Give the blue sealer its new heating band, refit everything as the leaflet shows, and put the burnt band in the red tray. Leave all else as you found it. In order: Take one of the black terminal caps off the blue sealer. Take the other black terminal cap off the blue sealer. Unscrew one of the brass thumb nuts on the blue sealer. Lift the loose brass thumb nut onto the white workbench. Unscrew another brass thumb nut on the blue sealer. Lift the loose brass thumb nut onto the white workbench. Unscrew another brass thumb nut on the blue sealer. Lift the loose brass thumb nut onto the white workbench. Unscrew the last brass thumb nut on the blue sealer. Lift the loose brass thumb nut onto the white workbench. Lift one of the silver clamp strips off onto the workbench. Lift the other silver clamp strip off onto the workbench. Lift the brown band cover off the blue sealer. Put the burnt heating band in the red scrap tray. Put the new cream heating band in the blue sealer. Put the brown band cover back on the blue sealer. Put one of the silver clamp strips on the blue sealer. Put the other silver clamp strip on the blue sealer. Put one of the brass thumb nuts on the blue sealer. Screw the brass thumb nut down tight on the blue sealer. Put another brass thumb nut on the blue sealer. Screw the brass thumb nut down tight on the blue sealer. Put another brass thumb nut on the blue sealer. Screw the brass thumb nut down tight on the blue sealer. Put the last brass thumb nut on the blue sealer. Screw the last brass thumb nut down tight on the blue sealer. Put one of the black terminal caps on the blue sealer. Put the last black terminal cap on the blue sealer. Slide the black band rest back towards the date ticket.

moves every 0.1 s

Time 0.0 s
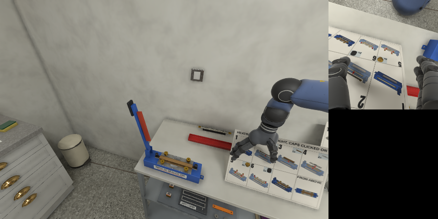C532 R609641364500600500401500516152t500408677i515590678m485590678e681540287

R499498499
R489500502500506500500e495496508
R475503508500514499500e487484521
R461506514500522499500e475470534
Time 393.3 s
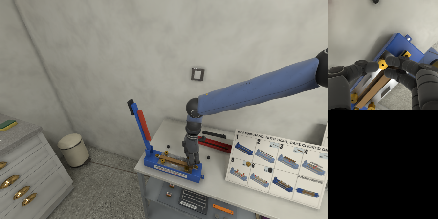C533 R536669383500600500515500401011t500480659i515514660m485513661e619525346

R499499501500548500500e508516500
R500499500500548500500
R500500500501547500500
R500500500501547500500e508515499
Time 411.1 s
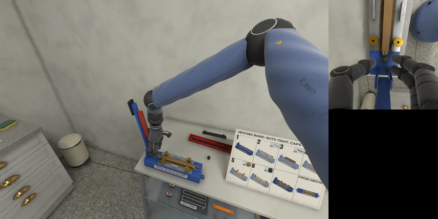C533 R490661392500600500465500406034t500471677i515528678m485527678e572513356

R509481500500503500500e511490495
R528487502500507500500e526494494
R546494504500511500500e540498493
R555497505500512500500e546500491
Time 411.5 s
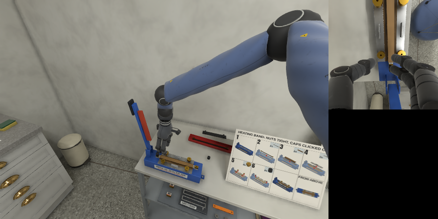C533 R505656394500600500454500411034t500471677i515528678m485528678e583508353

R557498504499512500500e545502490
R557498504499512500500e545502488
R555498504500511500500e543502487
R555499505500512499500e541503486
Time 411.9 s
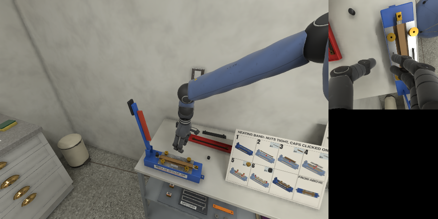C533 R530656396499600500438500421034t500471677i515528678m485528678e604508346

R556499505500512499500e539504485
R557499504500512499500e540504483
R556500504500512499500e540508483
R554505504500513500500e549530484
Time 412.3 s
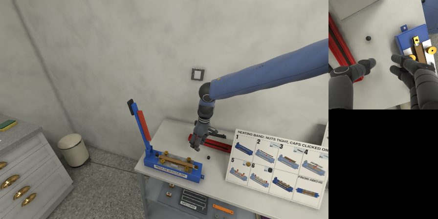C533 R556656399500600500425500434034t500471677i515528678m485528678e622509339

R551514504500514500500e552545485
R543529503500515499500e536543491
R530541502500515499500e518538499
R515542501500512499500e505532505
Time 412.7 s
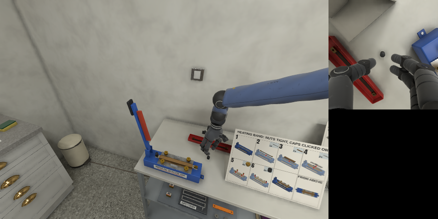C533 R572671400499600499412499453034t500471677i515528678m485528678e638527334

R504535500501508499500
R499519499501504499500
hold
hold
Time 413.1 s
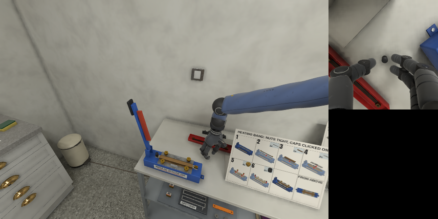C533 R573678400500600500409500458034t500471677i515528678m485528678e638534336

hold
hold
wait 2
R498498500
hold
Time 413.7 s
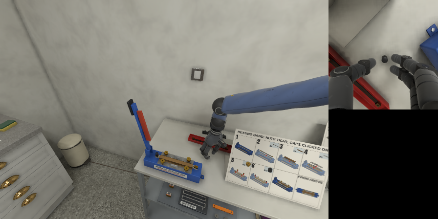C533 R573678400500600500409500458034t500471677i515528678m485528678e638534336

hold
hold
R498506499t500503499i500498499m500499499
R498512499t500509497i500493498m500494498
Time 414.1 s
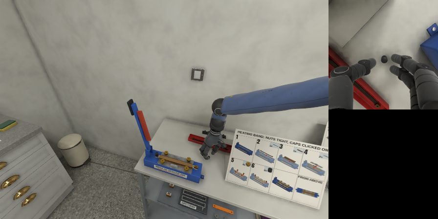C533 R573680400500600500409500458032t500472676i515527678m485527678e638534336

R498513499t500503499i500498500m500498500
R499510499t500508498i500494499m500494499
R499505499t500497501i500501501m500500501
Rt500503500i500497500m500497500
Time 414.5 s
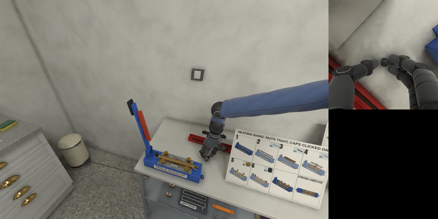C533 R573684400500600500409500458023t500477675i515523677m485523677e637538337

Rt500495502i500502501m500502501
Rt500497501
Rt500502501i500497501m500498501
Ri500495500m500496500
hold
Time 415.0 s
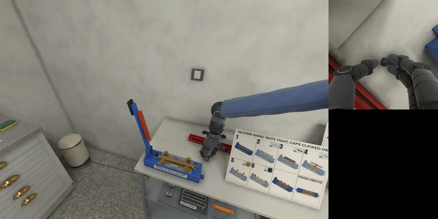C533 R573684400500600500409500458020t500479677i515520678m485521678e638538337

Rt500505500i500494500m500495500
Rt500505500i500495500m500495500
Rt500505500i500495500
Rt500505500i500494500m500495500
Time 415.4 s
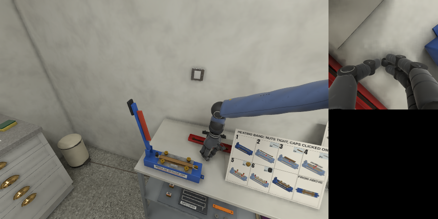C533 R573684400500600500409500458009t500484677i515515678m485516678e638538337

Rt500505500i500494500m500495500
Rt500499500i500499500m500495500
Rt500502499i500498499m500499499
R499498500
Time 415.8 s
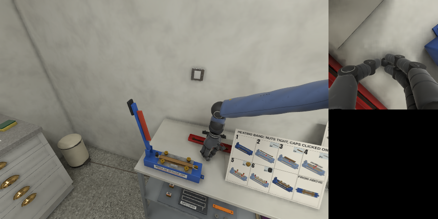C533 R573684400500600500409500458007t500484677i515513679m485514678e638538337

R499492500t500504499
R499483499500499500500
R498472498500493500500e502482495
R496465496500487500500e499475495
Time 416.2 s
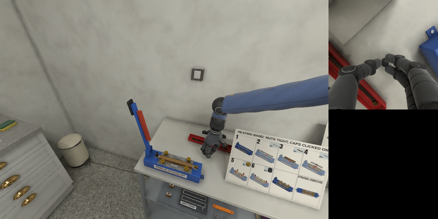C533 R572675400500600500413500451007t500485677i515514679m485515678e638533335

R484465485500480500500e496473496
R472470473500475499500
R466477466500474499500
R463483463499476500500
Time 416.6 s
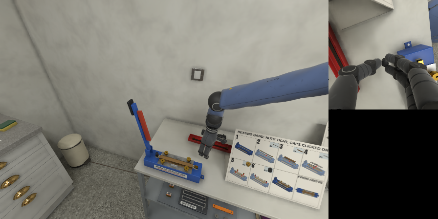C533 R561664388500600501437501423007t500485677i515514679m485515678e636521334

R462487462499477500500e486486505
R464489464499478500500e484486506
R470493470499482500500
R478497479499488500500
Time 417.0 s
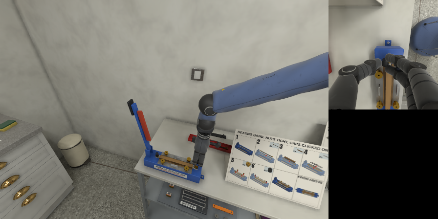C533 R547660374501600501462501407007t500485677i515514679m485515678e630515337

R488499489499494500500
R496500496499498501500
hold
R500499499
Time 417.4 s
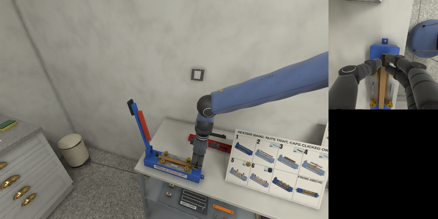C533 R545661372500600500466500406007t500485677i515514679m485515678e628515337

hold
hold
R498501500
R499505500
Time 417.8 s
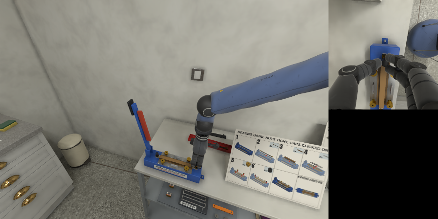C533 R545661373500600500466500406007t500485677i515514679m485515678e628516337

R499506499
R499505499
R499504499
R499504499
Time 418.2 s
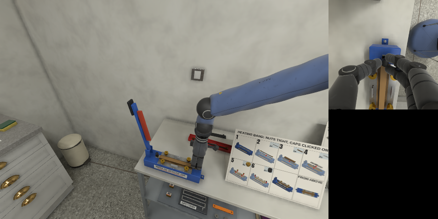C533 R545664372500600500466500406007t500485677i515514679m485515678e628518338

hold
hold
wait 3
R499499499
hold
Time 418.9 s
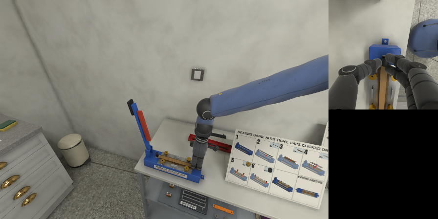C533 R545665372500600500466500406007t500485677i515514679m485515678e628518338

hold
Rt500506498i500494498m500496499
Rt500512495i500490496m500491497
R499500499t500517492i500485494m500487495
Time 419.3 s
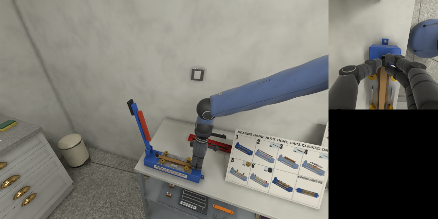C533 R545665372500600500466500406005t500486677i515513679m485514678e628518338

R499502499
R499503499t500517492i500486494m500487495
R499503499
R499505499
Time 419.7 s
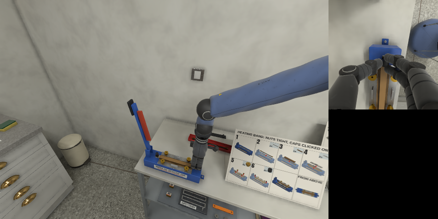C533 R545665373500600500466500406002t500487676i515511678m485513677e628519339

R499506499
hold
hold
R498502498
R498499498
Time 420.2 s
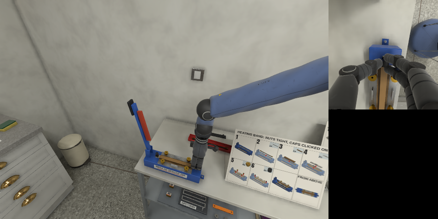C533 R545666373500600500466500406002t500487676i515510677m485513677e628519339

hold
hold
R498499498t500514494i500490496m500490497
Rt500510496i500493498m500493498e499498500
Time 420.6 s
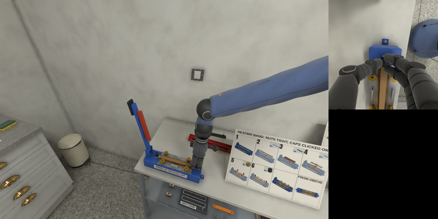C533 R545665372500600500466500406002t500487676i515511677m485513678e628519338

R498498498t500508497i500495499m500495499
Rt500506498i500496499m500496499
R499498499t500505498i500497499m500497499
R499497499t500505498i500498499m500498499
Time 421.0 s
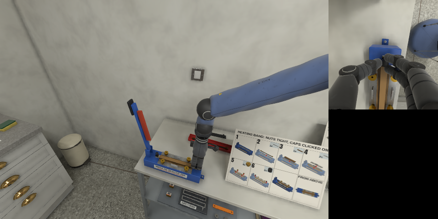C533 R545665372500600500466500406004t500486677i515511678m485514678e628518338

Rt500504498
Ri500499499m500498499
hold
Rt500503498
Rt500503499m500499499
Rt500501500i500499500m500499500
Rt500499500i500501500m500501500
Rt500498500i500502500m500502500
Rt500497500i500504500m500504500
Rt500496500i500505500m500505500
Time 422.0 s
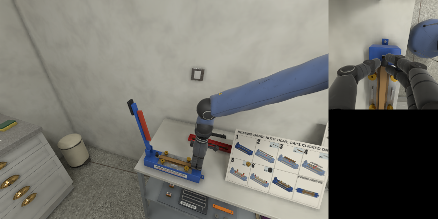C533 R545665372500600500466500406011t500482677i515514678m485517678e628517338

Rt500489500i500515500m500513500
Rt500482500i500521500m500519500
Rt500476500i500525500m500524500
Rt500474500i500526500m500526500
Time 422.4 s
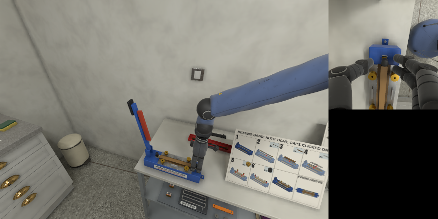C533 R545665372500600500466500406054t500461677i515537679m485538678e628517338

Rt500473500i500527500m500527500
Rt500473499i500528499m500528499
Rt500473499i500528499m500528499
Rt500479499i500524499m500523499
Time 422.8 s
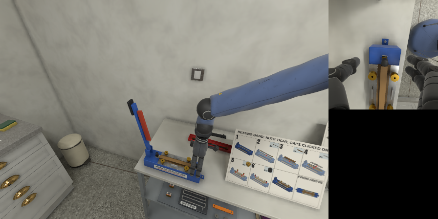C533 R545665372500600500466500406121t500428677i515571678m485572678e628517338

Rt500486500m500514500
Rt500491500i500507500
hold
Rt500498500
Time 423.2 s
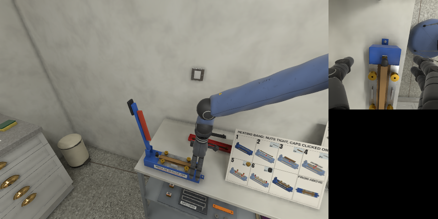C533 R545665372500600500466500406143t500416677i515582678m485582678e628517338

Rt500501500
Rt500501500
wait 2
R499496499
R499485500
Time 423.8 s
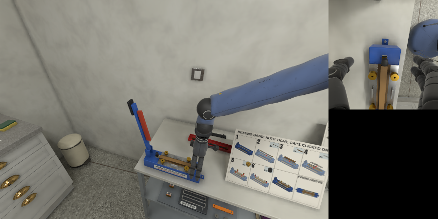C533 R545663372500600500466500406142t500417677i515582678m485581678e628517338

R500475503
R507477515
R514485529
R520496540e500500500
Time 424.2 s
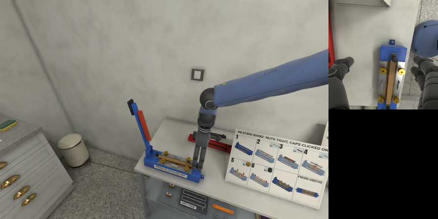C532 R550655382499600500466500406142t500417677i515582678m485582678e630513336

R523505546
R523508548e501520507
R523508547501500499500e503528508
R526510545
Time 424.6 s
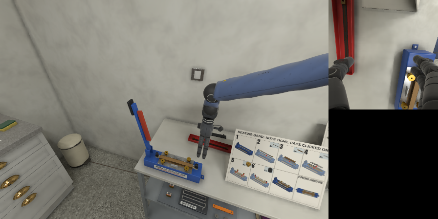C533 R561660403500600499466499406142t500417677i515582678m485581678e630519337

R527512543
R529514541e501530508
R532517538e503534507
R535520535e499527507
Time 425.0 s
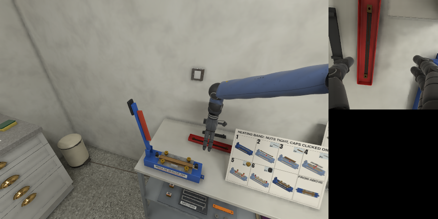C533 R575667421499600499466499406142t500417677i515582678m485581678e630530340

R534521532e494520508
R527520526501499499500e494524508
R519517519e500531505
R510511510e501524503
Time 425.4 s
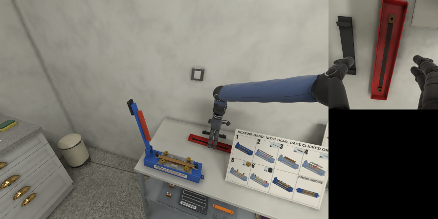C533 R587676432500600499467499406142t500417677i515582678m485581678e628540343

R503503502
hold
hold
R500503499500500500500
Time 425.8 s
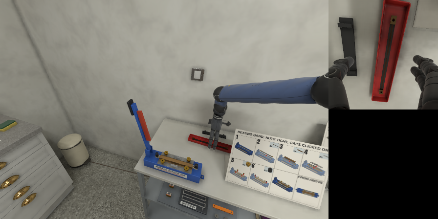C533 R587676433500600500467500406142t500417677i515582678m485581678e629542343

R501508499498500501500
R500510498497500501500
R499509498498500501500
R499507499
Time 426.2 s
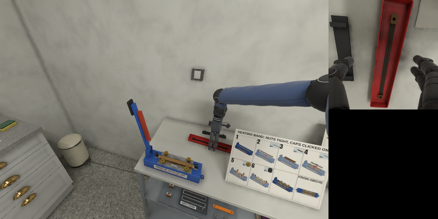C533 R587681432498600496467496406142t500417677i515582678m485581678e627545344

R499506499
R499505499
R499504499
R499502499
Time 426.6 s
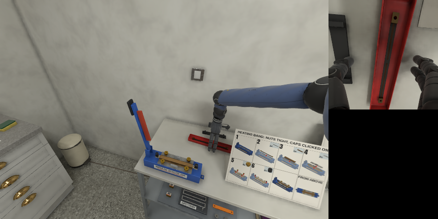C533 R587684432498600496467496406142t500417677i515582678m485581678e627547345

R499501499
hold
hold
R500499501499500500500
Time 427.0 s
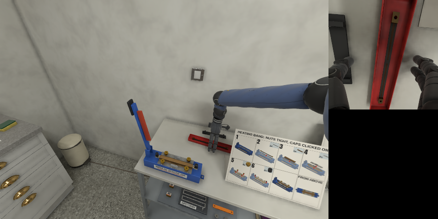C533 R587684432499600497467497406142t500417677i515582678m485581678e627547345

R501499503
R501500505
R502500508
R503499509
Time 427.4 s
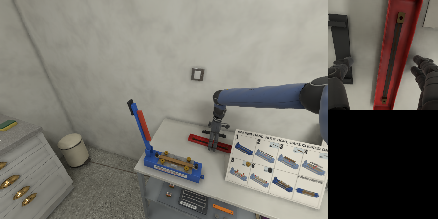C533 R589684436499600497467496406142t500417677i515582678m485581678e625548346

R503499509
R503499509
R503499509
R502500508
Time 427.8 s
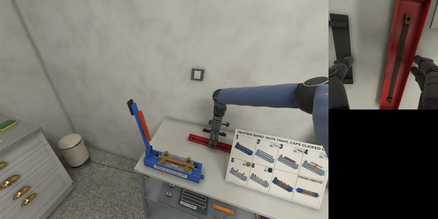C533 R590684440499600496467496406142t500417677i515582678m485581678e622549348

R502499507
R502499506
R501500505
Rt500501500
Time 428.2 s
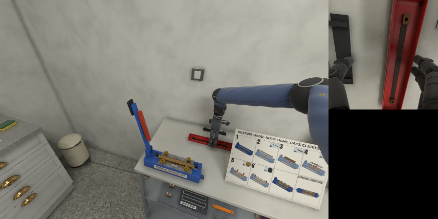C533 R591684443499600496466496406142t500417677i515582678m485581678e619550349

hold
R499499499
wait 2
R499497498
R498493497
R498482497
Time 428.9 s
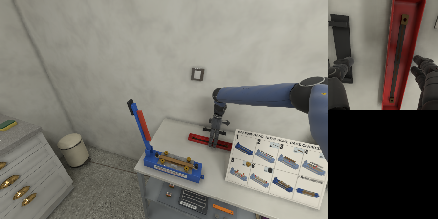C533 R591682442499600496467496406141t500418677i515582678m485581678e620549349

R496470497t500499500
R489463495e498480499
R479461492e495478500
R465463490e491478501
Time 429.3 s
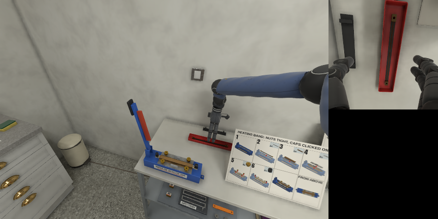C533 R584667440499600497466496406142t500417676i515582678m485581678e621540347

R454466487500500500500e488481503
R449468486501500499500
R449467486
R449468485501500500500
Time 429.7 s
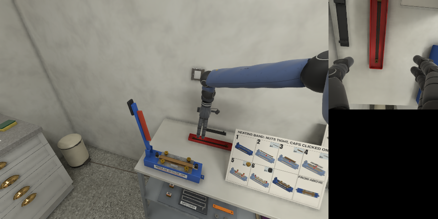C533 R563652434500600499466499406142t500417676i515582678m485582678e617530347

R451469487501500500500
R457473488501500500500
R465478490
R481487494
